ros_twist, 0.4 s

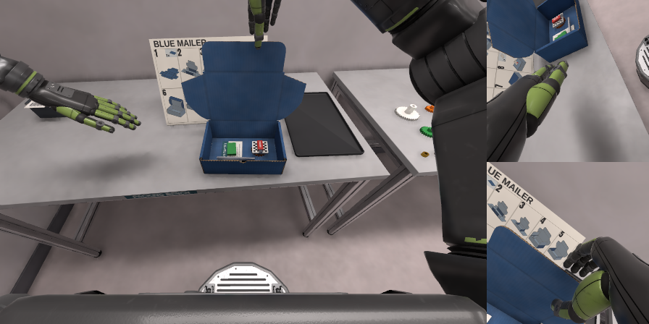R 588 -29 1166, 14 1 -99, 99 7 14, 50, tips 15 14 124, 21 80 125, 4 79 125, -12 80 122, -28 82 109. L 442 393 983, -4 13 -99, -32 94 13, 29, tips 55 -104 74, 27 -143 97, 4 -153 102, -17 -145 98, -40 -122 85. Base. Head 0 52. Camera 97 2 1311, 61 0 -79, 0 -100 0

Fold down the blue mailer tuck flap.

right_twist: {linear: {x: 0.087, y: -0.003, z: -0.087}, angular: {x: 0.00, y: -0.04, z: -0.17}}
right_gripper: {position: 0.050}
right_thumb: {thumb_x: 0.000, thumb_y: 0.000, thumb_z: 0.000}
right_index: {index_x: 0.000, index_y: 0.000, index_z: 0.000}
right_middle: {middle_x: 0.000, middle_y: 0.000, middle_z: 0.000}
right_ring: {ring_x: 0.000, ring_y: 0.000, ring_z: 0.000}
right_little: {little_x: 0.000, little_y: 0.000, little_z: 0.000}
left_twist: {linear: {x: 0.001, y: 0.000, z: 0.000}, angular: {x: 0.00, y: 0.00, z: 0.00}}
left_gripper: {position: 0.029}
left_thumb: {thumb_x: 0.000, thumb_y: 0.000, thumb_z: 0.000}
left_index: {index_x: 0.000, index_y: 0.000, index_z: 0.000}
left_middle: {middle_x: 0.000, middle_y: 0.000, middle_z: 0.000}
left_ring: {ring_x: 0.000, ring_y: 0.000, ring_z: 0.000}
left_little: {little_x: 0.000, little_y: 0.000, little_z: 0.000}
cmd_vel: {linear: {x: 0.000, y: 0.000}, angular: {z: 0.000}}
head: {pan: 0.00, tilt: 0.00}
